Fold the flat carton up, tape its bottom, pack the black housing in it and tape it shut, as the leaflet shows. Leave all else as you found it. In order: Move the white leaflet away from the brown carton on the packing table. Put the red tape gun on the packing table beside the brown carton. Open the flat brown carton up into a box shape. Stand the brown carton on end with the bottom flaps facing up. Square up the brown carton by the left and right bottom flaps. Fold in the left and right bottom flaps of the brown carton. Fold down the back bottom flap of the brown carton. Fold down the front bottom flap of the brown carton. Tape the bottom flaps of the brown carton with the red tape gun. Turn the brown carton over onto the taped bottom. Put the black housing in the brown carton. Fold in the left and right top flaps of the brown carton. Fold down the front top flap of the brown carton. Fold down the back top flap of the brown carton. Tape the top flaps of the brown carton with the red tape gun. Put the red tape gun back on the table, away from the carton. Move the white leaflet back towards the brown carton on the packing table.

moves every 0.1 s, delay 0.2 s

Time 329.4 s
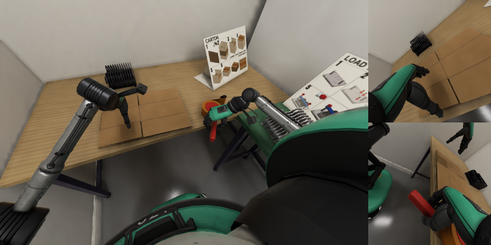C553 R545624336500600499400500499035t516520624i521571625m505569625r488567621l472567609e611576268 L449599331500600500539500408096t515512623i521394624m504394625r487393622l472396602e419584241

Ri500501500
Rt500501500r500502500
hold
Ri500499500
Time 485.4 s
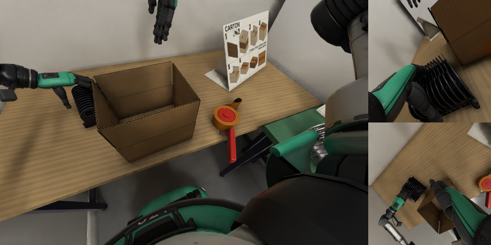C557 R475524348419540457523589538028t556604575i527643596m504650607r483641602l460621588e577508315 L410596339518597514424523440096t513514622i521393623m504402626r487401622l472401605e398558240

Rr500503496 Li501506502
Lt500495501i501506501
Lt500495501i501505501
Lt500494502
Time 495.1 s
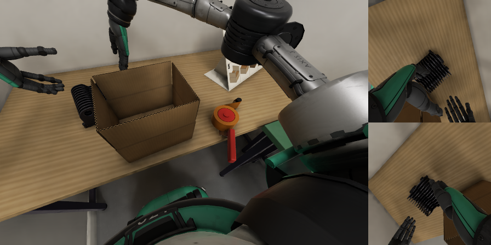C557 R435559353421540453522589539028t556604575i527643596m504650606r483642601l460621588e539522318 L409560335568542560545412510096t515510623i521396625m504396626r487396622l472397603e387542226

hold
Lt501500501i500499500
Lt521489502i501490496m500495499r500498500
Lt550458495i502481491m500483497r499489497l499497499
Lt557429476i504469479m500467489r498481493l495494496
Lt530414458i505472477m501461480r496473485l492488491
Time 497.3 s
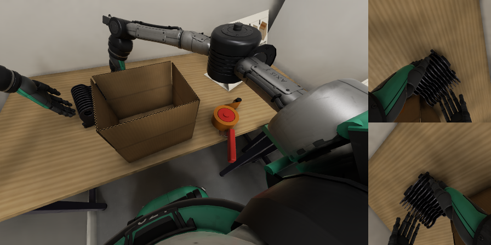C557 R425583347422541453522589540028t556604575i527643596m504651605r483644599l460621588e531533316 L411583337569540561544411509029t555396574i527358599m504347602r482355598l460377585e389551224

R484500488m501502497r499501498 L510501507i500499499r500499499
R481501486i500500501m501501498 L512500507i500501500r500500499
R480501486i500500501m501497502r500496503l500501498 L513500507i500501501
R483501487i500498503m501497502r500496503 L512500506i500503503r500503503l500501502
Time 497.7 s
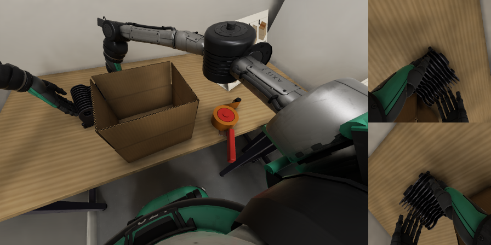C557 R423584346423544454525588541031t556604575i527645594m504655601r482647595l460623585e527532314 L413584339567542561546412510033t555396574i527353592m504344599r482351593l460376583e389551227

Ri500497505m502496503r501496504l500499500 Lm499504505r500503504l499502503
R486500488m502496503r501495504l501497503 Li500504504r500504505l499502503
Rl500498500 Li500504505m498505506r501504505l499504505
Ri501495506m502498500r501496502l501496503 Li500505505m498505507r501505505l500504506
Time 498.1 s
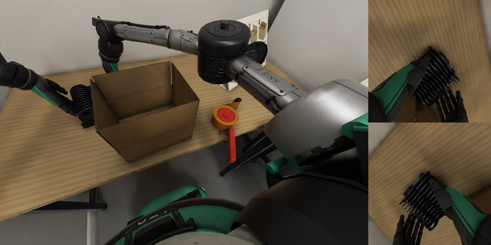C557 R422584346424546455527586543033t556604575i527647593m503656599r482648594l460624583e525531314 L414584339566545560548413512034t555396574i527352591m505343598r481351592l460374581e389551228

Rm503499499r501495505l500497501 Li500505505m498506507r502505506l501505506
R488498489m503498501l501495505 L510497506i500505505r502506506l501505506
R488493488i501493509m504497503r501494508l501496505 L511493507i499505504m498505505r502505504
R488487487i501492509m504496504r501493509 L512487508m497506507r502503502
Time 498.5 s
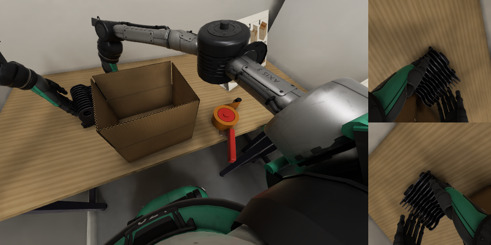C557 R421584345423546455527586542033t556604575i527648590m503656596r482649590l460626580e525531314 L414584339566545560548413512032t555396574i527354593m505345600r481353595l459376584e390551228

R489482487i500492510m503496505l500495506 L511481507i500504503m497507508r503503501l503504505
R491477488i500491510m503496505r500489512l500495506 L510475505i503507507m495508510r503506505
R492469488i500491509m502496506r501492510 L510466504m495513515r503506506l504502502
R494464490i502491508r501494508l501497504 L510461504i503507508m495514516r503506508l504502502
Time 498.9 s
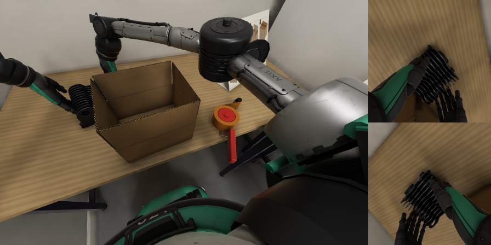C557 R421579344423545455526587541032t556604575i525646594m508656596r482646594l460623583e527529314 L415580339567544560546412512035t555396574i524353591m507340593r481352591l458380588e390550229

R494459492i503492507m498495508l501501500 L510457504i504507509m494515517r503506507l504501501
R494458492i503493507m498494509r502493508l501501500 L510457503i504507509m493515516r503506508l504499500
R494458490i503493507m497493509r502494507l502500501 L510458503i504508509m493516517l504499499
R493462490i504492508m496493509r502493508l502499502 L510462503i505508509m492516517r504506508l504498499
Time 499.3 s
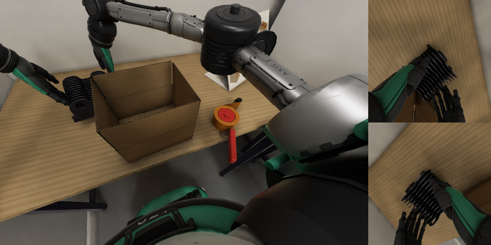C557 R421568344423544454526588541033t556604575i525646593m508658595r482647594l459622585e527524313 L415568340567543560546412512033t555396574i525354593m507342596r481353594l460381589e390546231

R493475491i504491509m496492510 L510474503i505508509m491517517
Ri504490510m495492511l503499501 Lm491515516r504506508l504496496
Ri504490511m494491511r502493508 Li505508509m490516516r504506507
Ri505490511m494487514r502492509l503500500 Li505508508m489516516l504496495
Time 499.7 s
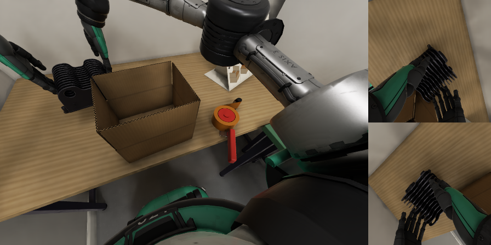C557 R421557344423544454526588541033t556604575i525646592m508658596r482647595l459621587e527520313 L415558340567544560546412512032t555396574i525355594m508343598r482354595l460380589e390543233

Ri505490511m493486515l503499501 Li506508508m489517517r504507508
Ri505489511r502492509 Li506508509m488518517r504507508l504496494
R492496488m492487514r503492510 L512496504m488519518l504496494
R490508487i506489511m491486514r503491510l503501500 L513507505m487519518r504508508l504496493
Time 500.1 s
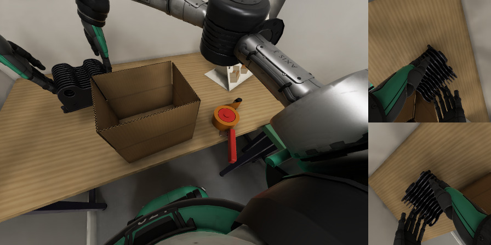C557 R421558345423544454526588541032t556604575i525645594m508657598r482646596l460620587e527520313 L414558339567544560546412513032t555396574i526355595m508344598r482354596l460380589e390543233

R489521487i506489512m491486515r503492508 L514519506i506509509m487520518l504496493
R489528487i506488512m490485515r503490510l504501500 L513527505m486521519r505508509
R489529488r503492509l504503498 L513528505i507510510l505498496
R489529487i507488513m489483517r503491510l504503497 L513528505m485522519r505508509l504499498
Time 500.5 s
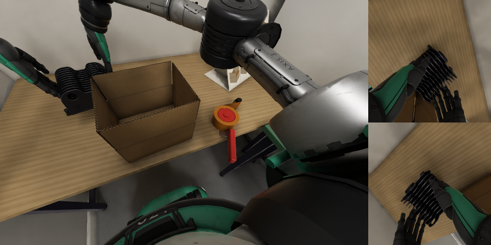C557 R421567345423545455526587541032t556604575i525645595m508656598r482646596l460621587e527525314 L414567340566545560547413513031t555396574i525356596m507344599r481354596l460377583e390546231

R490527486i507488513l504502498 L513525505m486522519l502499499
R490522487i507487512m488482517r504492508l504503496 L514521505i509510510m486522519r507508508l497501503
R489517487i508489511m487482517l503501499 L514516506m485523520l496502504
R490522488i508489510m487483516r505493507l499500500 L514514507i510511510r508507508l497502503
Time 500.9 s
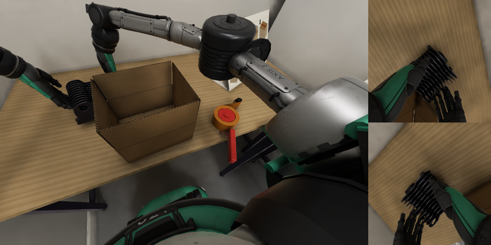C557 R421578345423545455526587542030t556604575i525643598m507655600r481644598l462624585e527531314 L414579340566545560547413513031t555396574i524356596m506345600r480355597l464375580e391551229

R490526489i509492507m486484514r505494505l497498502 L514513510i511511510m485523519l498501502
R489529489i508491507 L515517511i512510509r509505505l498501502
R488532489r504496503 L515520512r509505505l499501502
R487532489i507493505m484486511r503501500 L514523513m484520515
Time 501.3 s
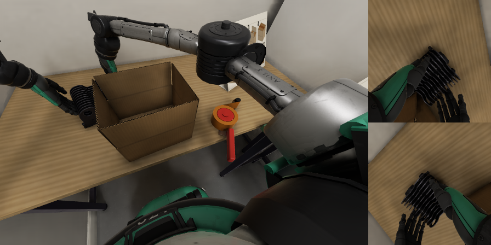C556 R420582347424550458529584546026t556604575i527639602m509650606r482639603l461623585e523532315 L413584341565547561550414513028t555396574i524358598m506348604r481358601l460376584e390553232

R487530489i507496503m484488509r503504498 L514524513i512508506m483519514r509503503
R487521489m483489509r503504497 L515517513i512507506m482518513r510501501l501501501
R488513490i506495504m482490508 L516509513i513507505m482517512r510500500
R489510491i506496503m482491507 L517505514i513505505m481516512r510502501
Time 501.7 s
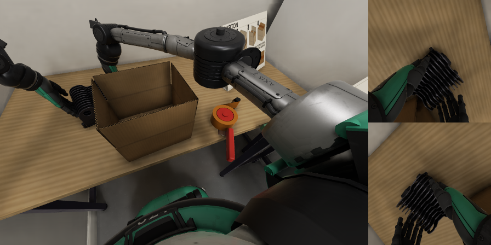C556 R421586347425551458530583547024t556604575i527638602m509648607r483641602l460623585e523534315 L412587340562550560552416516027t555396574i525359600m507350606r481359602l459377585e390553232

R490508491i506497502m481490507r503502498 L517503514i513506505m481516512r511501501
R490505491m480491506r503502498 L517500514i514506505m480516512r511500500l502501502
R491504492i507498502m480492506r503502498 L517499513
Ri507497502m479492506r503502498 L517499513i515507505m479516513r512500500l502503503
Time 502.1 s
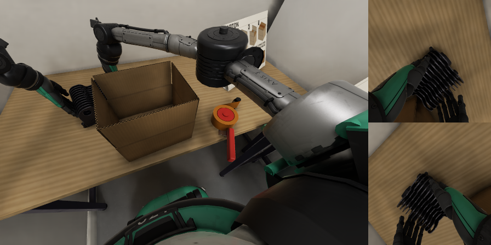C557 R421585346424549458529584546027t556604575i526640600m509651604r483643599l459623584e525534315 L414587340563549560551415516029t555396574i525357598m507348603r481357599l459376583e391553232

Ri508498502m478490507 Lm479517513l502502502
Ri508498502m478490507 Li515507506m478518514r511501501l502503503
Ri508498502m477490508l502499502 Li515508507r511502501
R492505491m477489509 L515499511r511502501l503502504
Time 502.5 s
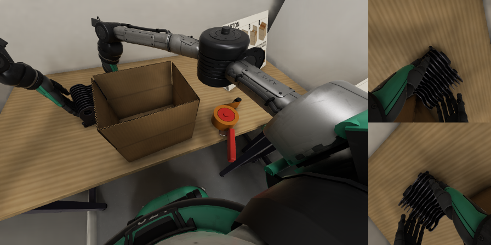C557 R421585346423547456527585545029t556604575i526642598m508653602r482646597l459623584e526534315 L414586341564548560549414515031t555396574i525356596m507345600r482355597l459376583e391553231

R492503491492498507500m476488509 L515497511507502492500i516508507m477520515l504502504
R492500491491499508500m475488509r504499502l502500501 L515493511508502491500i516509507m477521516r511502502l504504505
R492497491491499509500r504498503l503500500 L515490510508503490500i516509508m476521516l505505505
R492494490i509497503m474486511r504498503l503499501 L515488510508503491500i516510508m475522517l505504504
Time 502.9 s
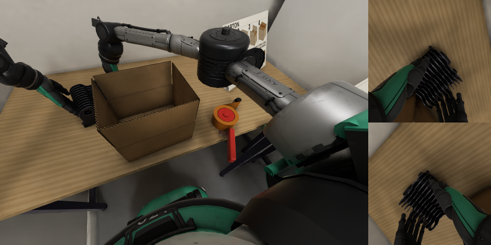C557 R422584346423546455526586544030t556604575i526644597m507655600r482647595l459624584e527534315 L415586341565546561548414514031t555396574i526355595m507345599r482355596l459376585e391554231

R491493488493498508500i510496504m474485512l504498502 L515487509i516510509m475523518l504501501
R489492487 L515486508i516511509m474524518r510504504l504499500
R488489486m474482514r505495506l504500500 L515484507r509504505
R488485486i511494506m474481515 L515481506i515511510m474525519r509505505l503499500
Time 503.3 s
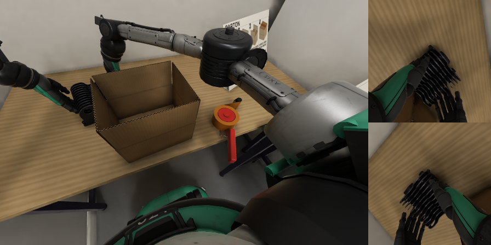C557 R423583346422543454524588541033t556604575i525645594m506657597r481649592l459622587e528534314 L415584340567542561545412512032t555396574i527355595m508344598r483353595l460379587e392553229

R488481486i511493507m474480516r506494507l505501499 L515479506i515512510m474526520r509505506l503500500
R488478486i512493507r506493508l505501498 L515477506r509506506l503498497
R488474486i512492507m474479516r506492508l505501498 L515473506m474527520
R489469486i512492508m474479517r506492508l505501498 L515468506i515512510m474527520r508505506l503498498
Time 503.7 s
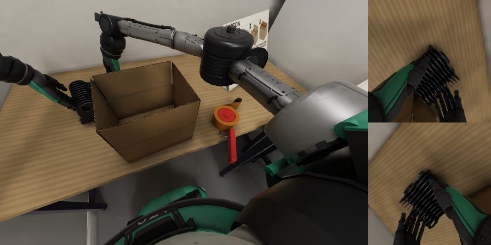C557 R423579347422542454524588540032t556604575i525645594m506657597r481648593l459622587e529533314 L415580341567542561545411512031t555396574i527356596m509345599r483354596l460379588e391552230

R489463487i512491508m474478517r506494507l506501497 L514462505r508506507l503499499
R489458487i513491508m475477518r507490510l506502496 L514457505m474528521
R489457487i513491509r507490511l506503495 L513456505i515512510r508507507l503498498
R489459486i513491508m475475519l506503495 L514458505m474528520r507506506l503497497
